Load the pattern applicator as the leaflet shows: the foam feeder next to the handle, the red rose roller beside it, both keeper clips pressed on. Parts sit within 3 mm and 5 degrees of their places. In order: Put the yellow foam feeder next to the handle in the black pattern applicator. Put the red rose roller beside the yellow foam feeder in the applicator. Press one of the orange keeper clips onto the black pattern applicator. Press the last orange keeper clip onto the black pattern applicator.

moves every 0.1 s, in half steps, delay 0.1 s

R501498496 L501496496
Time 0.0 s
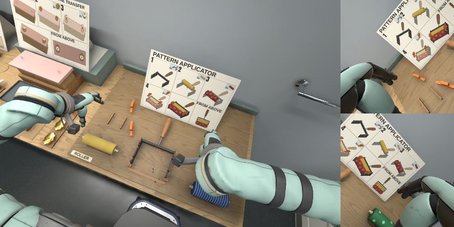C561 R541623287500600502544498590081t513490603i518589604m503589605e598575236 L445632317501600498458498409081t513510603i518411604m503410605e377614264

B498504500
B492515500
B485528500
B480539500
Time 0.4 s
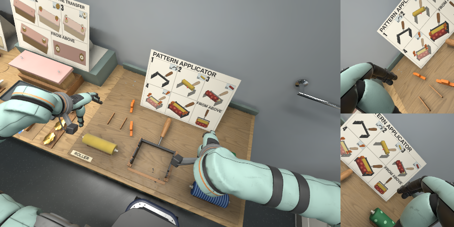C561 R539623286499600502544499590081t513490603i518589604m503589605e595575236 L443632316500600497458498409081t513510603i518411604m503410605e373614263

B476545500
R490496500 B475546500
B478542500
B483532500
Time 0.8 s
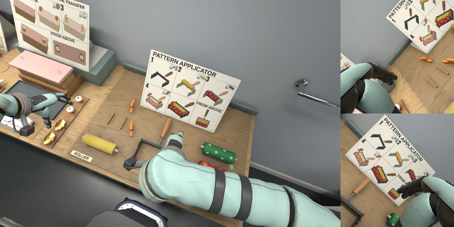C561 R513622284501600502544498590081t513490603i518589604m503589605e574575235 L417632315501600498458498409081t513510603i518411604m503410605e352614262

B490519500
hold
hold
hold
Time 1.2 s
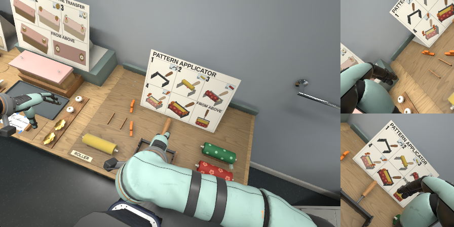C561 R506623284500600502544498590081t513490603i518589604m503589605e564575233 L410632314501600498458498409081t513510603i518411604m503410605e342613262

hold
hold
L492498497
hold
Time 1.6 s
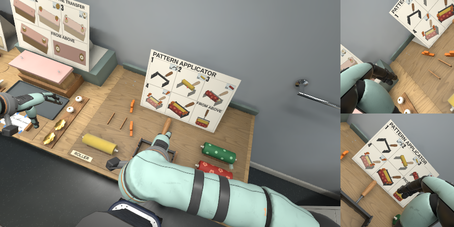C561 R506623284500600502544498590081t513490603i518589604m503589605e563575234 L410632314501600497458498409081t513510603i518411604m503410605e342614261

hold
R505498497
R499498496500500502500
R491502494496500509500
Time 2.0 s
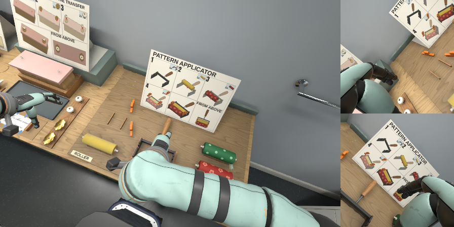C561 R507623284500600502544498590081t513490603i518589604m503589605e564575234 L411632314500600497458498409081t513510603i518411604m503410605e342614261

R481510490492502519500e508514503
R472518487490504533500e512516500
R461520483483506546500e520528502
R447516476477510559500e524536502
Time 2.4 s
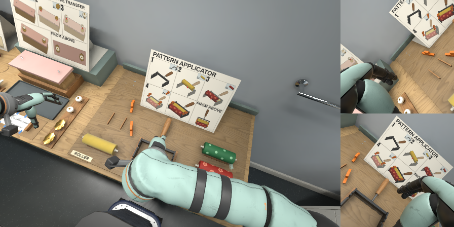C561 R500627282481598495545513588081t513490603i518589604m503590605e565577235 L411632314501600497458498409081t513510603i518411604m503410605e342614261

R436508470470516574500e528546501
R429492468462524586500e531554500
R426470470452532595500e535560498
R431444475442540605500e534562492
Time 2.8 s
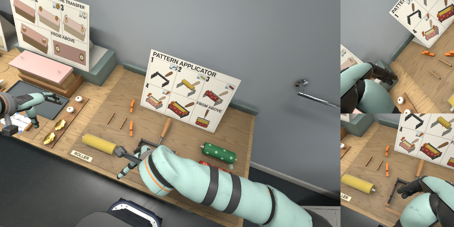C561 R483628275430568481536558573081t513490603i518589604m503590605e571586235 L411632314501600497458498409081t513510603i518411604m503410605e342614261

R447416490430548613500e539568485
R475396514417554619500e538578483
R511386541404558623500e537578476
R551388566395560625500e534576472
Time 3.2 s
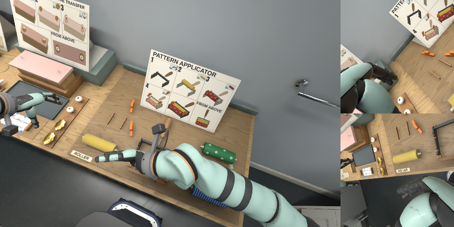C561 R469607274401483502484597520081t513490603i518589604m503590605e578600232 L411632314501600498458498409081t513510603i518411604m503410605e342614261

R593410590389560628500e532580467
R631444604387558628500
R658486604389556626500
R672530595394554625500
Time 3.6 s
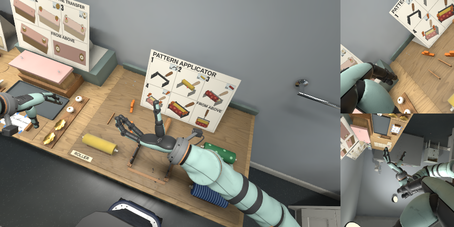C561 R492585298461445574409538481081t513490603i518589604m503590605e585614225 L411632314501600497458498409081t513510603i518411604m503410605e342614261

R673570575401554620500
R665600551408554611500
R648618525418554603500
R626624501426552590500
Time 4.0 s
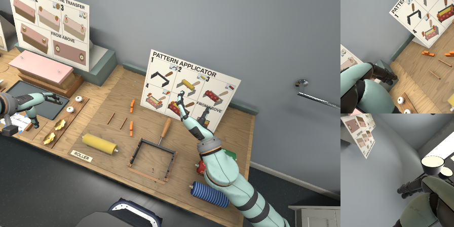C561 R532602316522509597415452524081t513490603i518589604m503590605e589627215 L411632314501600497458498409081t513510603i518411604m503410605e342614261

R605622483437548578500
R583608471446544563500
R561592465454538550500
R545570466464532538500
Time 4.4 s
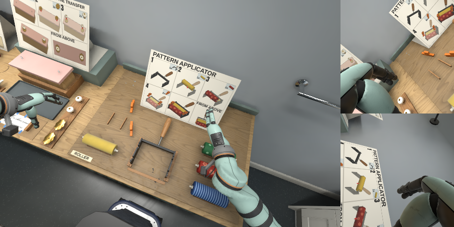C561 R556631313531564570464440571081t513490603i518589604m503590605e591635206 L411632314501600497458498409081t513510603i518411604m503410605e342614261

R530548471475524526500
R518528481485514516500
R506510491
hold
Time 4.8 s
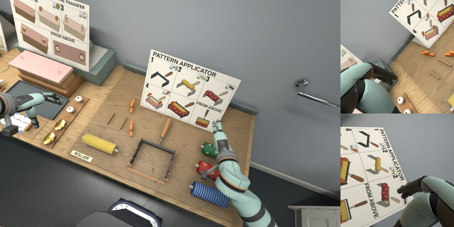C561 R562642308527580554485448584081t513490603i518589604m503590605e592637203 L411632314501600497458498409081t513510603i518411604m503410605e342614261

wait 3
R501496496
R501494496
hold
hold
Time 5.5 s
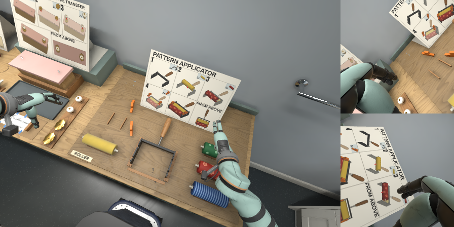C561 R562642307527580554485448584081t513490603i518589604m503590605e592636202 L411632314501600497458498409081t513510603i518411604m503410605e342614261

R505512483493508507500t500501500i500499500m500498500 L502522498t500499501i500501501m500502500
R510528469483516515500t500505501i500495501m500495500 L504550499500498500500t500493501i500507501m500507500
R515538464478520518500i500494501m500495500 L509572498t500493501i500508501m500502500
R519544461478520518500t500505501i500495501m500495500 L515588497500498500500t500490502i500506501m500505500
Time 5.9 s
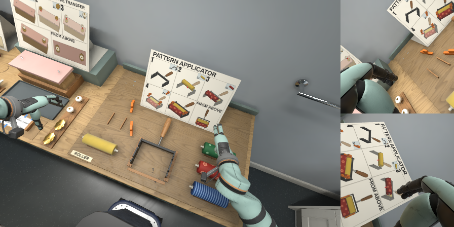C561 R563645304525584548493453588081t513492604i518587605m503587605e592637201 L411638315501600497458498409081t513508604i518415605m503413605e342616261

R518546459478520520500t500505501m500499500 L527592497t500497500i500495499m500502500
R516548458476522520500t500512501i500493501m500498500e499500492 L540586495502498500500t500497500i500495498m500505500e512506523
R518548459476522520500t500502500i500499500e500502488 L555578488502496500500i500496498m500505500e523494543
R518548459478522520500t500506500i500496500m500496500e500502490 L566572482i500498499e534508559
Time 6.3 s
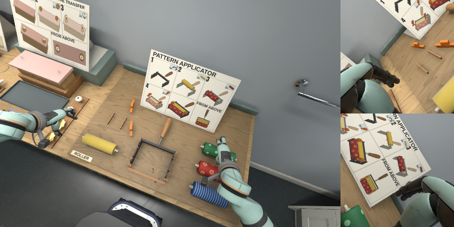C561 R567657295518594529514469594070t513499605i518581606m503584605e593637197 L417658314500600497460497408070t513500605i518419607m504418605e343620262

R516546458478520520500t500495499i500503499m500499500e503498484 L573560479500498498500m500502500e545554565
R514542460476520518500 L575546479500498498500i500497498e555586565
R513534464479518516500 L562532481t500496500i500495499m500502500
R510528469485514514500 L543522486t500484500i500503501m500506500
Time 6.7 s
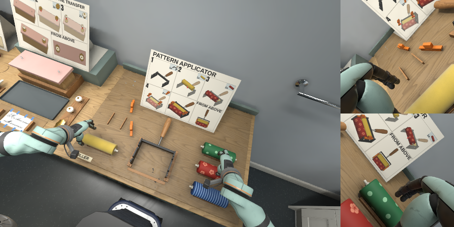C561 R571669285506599510533489594069t513499605i518580605m504581605e594636193 L433673310500600497462497408066t513500605i517421607m504421605e352630276

R506514481490508508500 L522510492t500501500i500497499m500499500
R501502492 Lm500498500
L498496498500498500500i500498498
Li500501499m500499500
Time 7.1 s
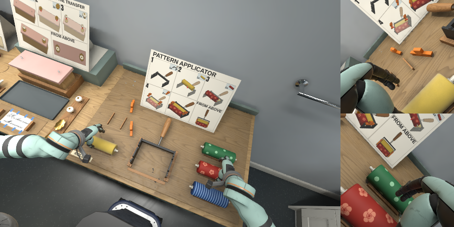C561 R572673280500600501539499592072t513497604i518582605m504582605e594636191 L439676309500600497462498408063t513496605i517419606m504422605e357637280

Li500502499
Lt500495500i500502500m500502500
Lt500501500m500499500
L498496498m500499500
Lm500499500
L498496498
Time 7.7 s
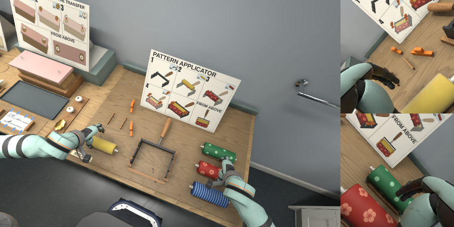C561 R572673281500600501539499592072t513497604i518582605m504582605e594636191 L439676309500600497463498407066t513500605i517421606m504421605e357636280

hold
hold
R502514500 L498516498
R504534503 L496536499
R502546500502500498500 L496548499
